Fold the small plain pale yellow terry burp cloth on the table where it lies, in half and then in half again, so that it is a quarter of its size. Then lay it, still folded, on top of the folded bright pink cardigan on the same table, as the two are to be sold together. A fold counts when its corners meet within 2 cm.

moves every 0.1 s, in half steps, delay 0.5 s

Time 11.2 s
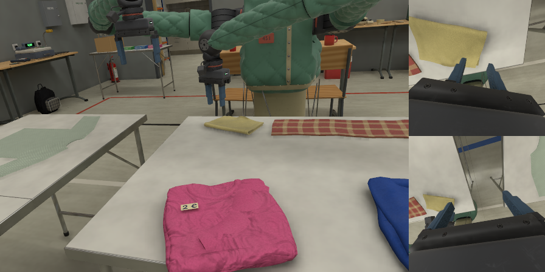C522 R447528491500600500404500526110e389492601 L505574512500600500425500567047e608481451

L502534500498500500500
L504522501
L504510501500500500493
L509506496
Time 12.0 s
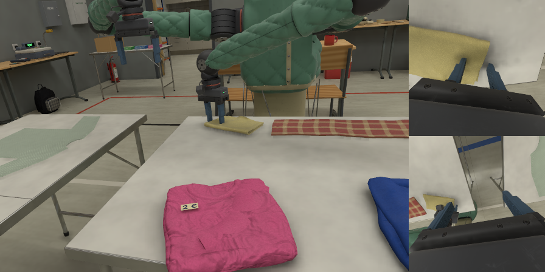C522 R447528491500600500404500526110e389492601 L503590510504600497425505566044e602490451

L511506494500500502491
L509506496500500502491
L504506499500500500495
L504506501500500500495
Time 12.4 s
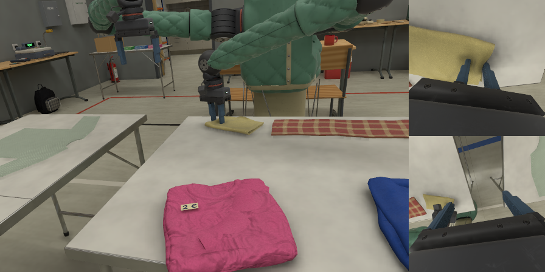C522 R447528491500600500404500526110e389492601 L506590508504600497425505566019e605489450

hold
hold
L504488499505500503500
L509468496508500508500
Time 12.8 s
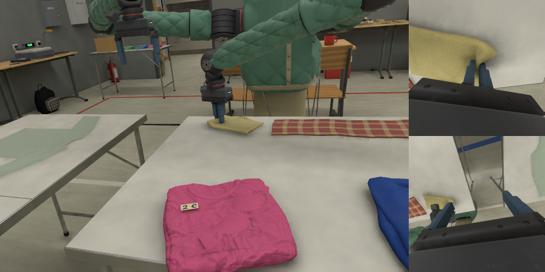C522 R447528491500600500404500526110e389492601 L507590507504600496425505566007e606489450

L519454486512500513500
L527446477513500517500
L538454467515500518500
L545468461517500518500
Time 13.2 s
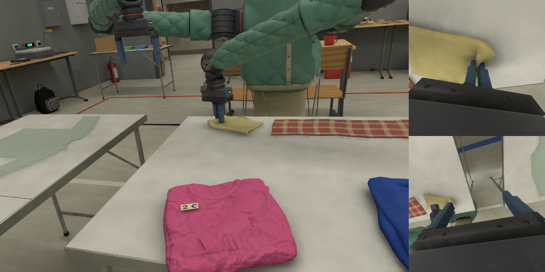C522 R447528491500600500404500526110e389492601 L507589507503600497425504566006e608489450

L549488455517500518500
L551506456517500518500e612550494
L548516459517500518500e602554500
L544522460515500518500
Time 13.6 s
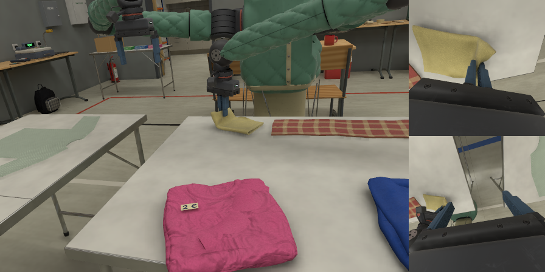C522 R447528491500600500404500526110e389492601 L512580502492599507425490566006e626489447

R502498502 L538520465511500515500
L533514470508500510500
L519506486505500505500
L507500497
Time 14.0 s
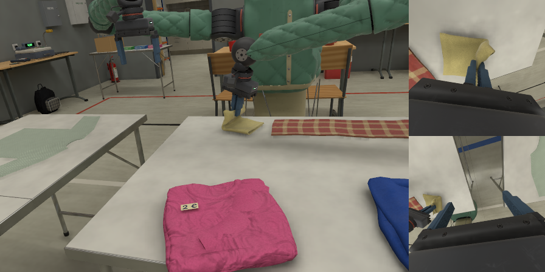C522 R447528491500600500404500526110e389492601 L523580492479596519428472563006e651498445

hold
hold
hold
L502498500500500500526
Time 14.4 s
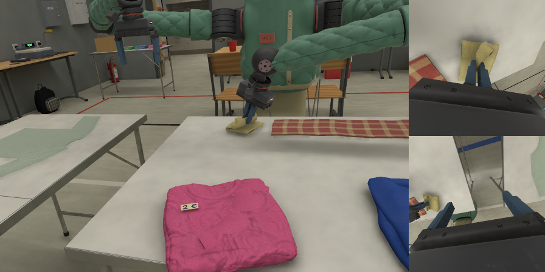C522 R447528491500600500404500526110e389492602 L529584486472593525430462561006e665506447

hold
hold
hold
L504496499500500502503
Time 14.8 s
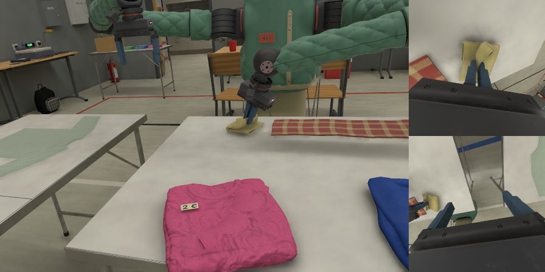C522 R447528491500600500404500526110e389492601 L529584486472593525430462561006e665506447

L514490491
R504496501 L524482483500500500508
L524468485495500493500
L519458490488500487519e482450500
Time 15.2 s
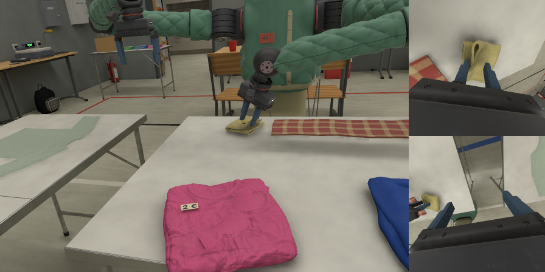C522 R447528491500600500404500526110e389492602 L529584486472593525430463561032e665506447

L509458498483500482500
L502464509480500477527
L494474519478500477500
L488486528480500477526
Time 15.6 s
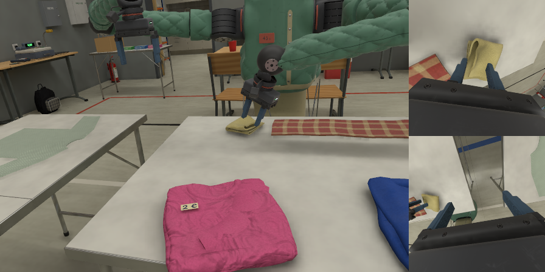C522 R447528491500600500404500526110e389492602 L533580483473593524430464562043e669503447

L485496531482500480500
L483500529485500484500
L490500518492500492500
hold
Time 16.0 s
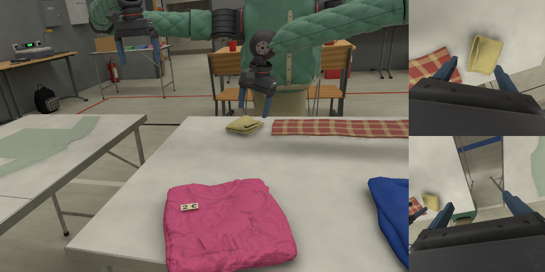C522 R447528491500600500404500526110e389492601 L533573484488599510426484565089e658489447

hold
hold
L502498502
hold
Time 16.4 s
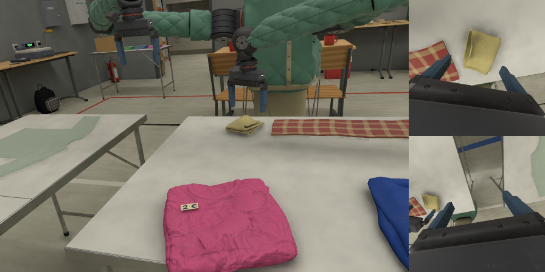C522 R447528491500600500404500526110e389492601 L530573489499600500425500566109e643482447

L501498504
hold
L502498502
hold
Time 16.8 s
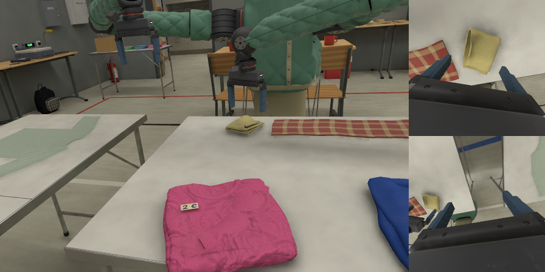C522 R447528491500600500404500526110e389492601 L530573489499600500425500566109e643482447

hold
hold
L509510486500500498471
L515526470500500498460e511516496
L517538467500500500460
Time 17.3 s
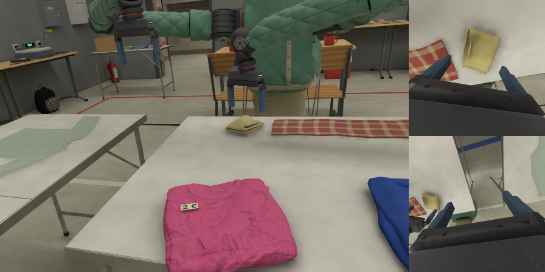C522 R447528491500600500404500526110e389492601 L530573490499600500425499566109e643482447

L517542471500502500460
L513540478
L506530489
L504520499
L502512502500500500493
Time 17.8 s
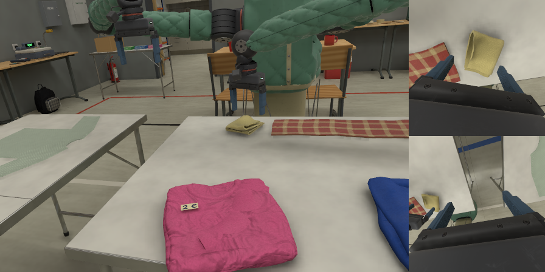C522 R447528491500600500404500526110e389492601 L531576486500600500425500566088e644483447

L494504507
L489500514500500500488
L489498514
L490498510500500500490
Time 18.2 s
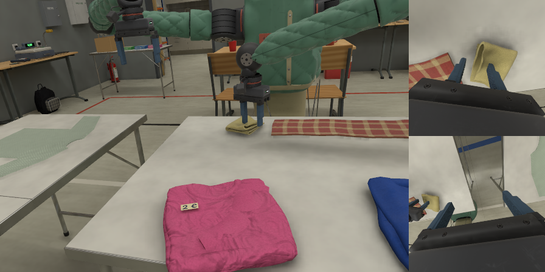C522 R447528491500600500404500526110e389492601 L533586481501600501425500566048e647489446

L492498508500500502490
L494498509500500502496
hold
hold
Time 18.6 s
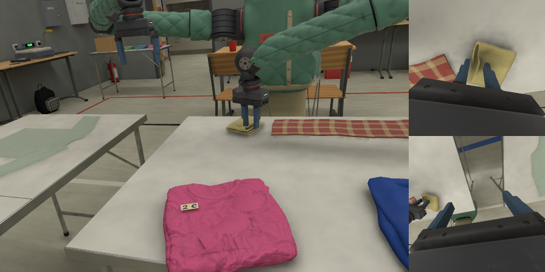C522 R447528491500600500404500526110e389492601 L531587483501600501425500567029e644490446

L502498500500500500492
L502498500500500500492
hold
hold
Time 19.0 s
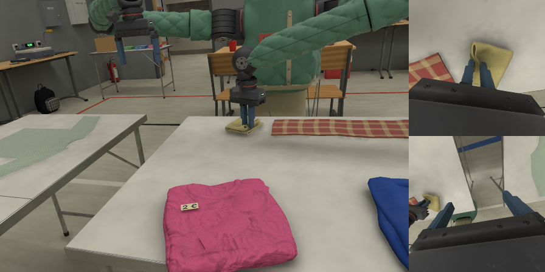C522 R447528491500600500404500526110e389492601 L529587485500600501425500566015e642490446

hold
hold
hold
hold
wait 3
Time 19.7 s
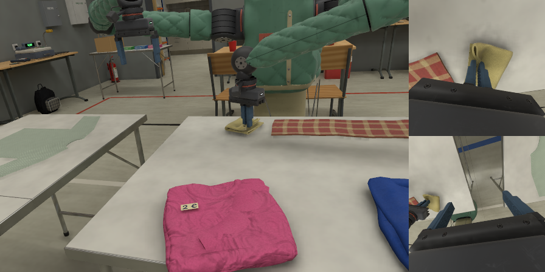C522 R447528491500600500404500526110e389492601 L529587485500600501425500566006e642490446

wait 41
L499480504
L496464507498498500500
L493456513498494500500e487474503
L492458519502488502500
L503472513510486512500
L518490500518488522500
L526508491522490529500
R504496501 L526522491522490531500
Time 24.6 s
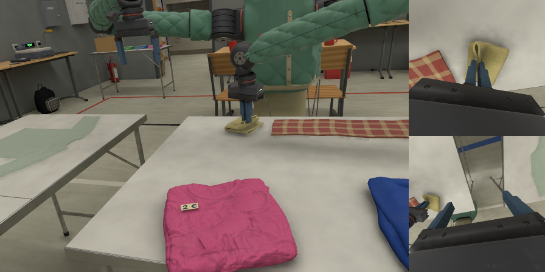C522 R447528491500600500404500526110e389492601 L528581486500600500424500565006e641486446

L520526492518492529500
L511518494515498524526
L505510497509500514500e534536505
R502498502
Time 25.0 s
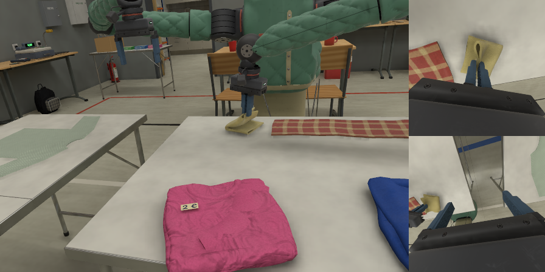C522 R447528491500600500404500526110e389492601 L531579487486598511420483557006e655492446

hold
L504498499500500500503
L514492491
L524482483500502500509
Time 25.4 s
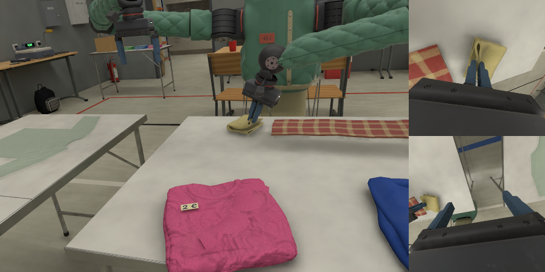C522 R447528491500600500404500526110e389492602 L533583485469593521423463551027e670504448

L524468485495504493500
L517458489489508485521
L502456500484510478500
L491462512483508476527e422434491
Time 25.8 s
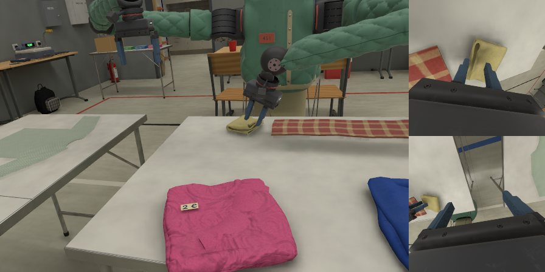C522 R447528491500600500404500526110e389492601 L534583484469593521422463551035e672504448

L478474524481508475500
L471486530481510475524
L468496534484510480500
L473500529489508485500
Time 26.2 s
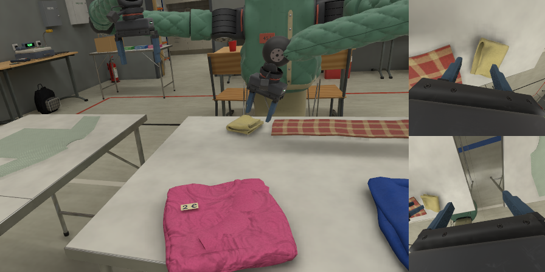C522 R447528491500600500404500526110e389492602 L537576482479597516422474557065e669495448

L486500517493504492500
L498500508
hold
R504496501
